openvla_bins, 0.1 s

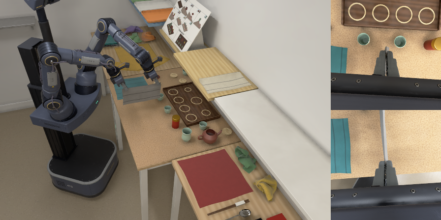R -244 -135 1639, 36 60 71, 34 62 -71, 2. L -50 -174 1695, 37 60 71, 35 62 -70, 2. Base. Camera 1993, 3 -76 -65

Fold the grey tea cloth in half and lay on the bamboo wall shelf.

129 123 124 128 128 128 0 128 124 124 128 128 128 0 128 128 128
